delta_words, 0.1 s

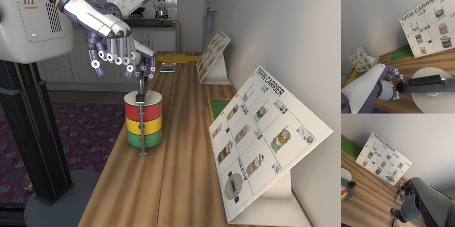R -115 140 450, 0 100 0, 99 0 -12, 25, tips 15 19 124, 15 75 125, 6 44 74, -10 40 66, -21 39 60. L -91 257 758, 0 100 0, -90 0 -43, 6, tips -2 -31 125, 31 -59 126, 7 -44 70, -10 -42 61, -21 -41 56. Base. Camera 473, 0 47 88, 100 -1 0

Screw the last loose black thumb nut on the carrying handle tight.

R right 0 close 1t500500500i501500500m500500500r500500500l501500500 L right 0 open 10t512508500i489493500m500500499r500500500l500500500
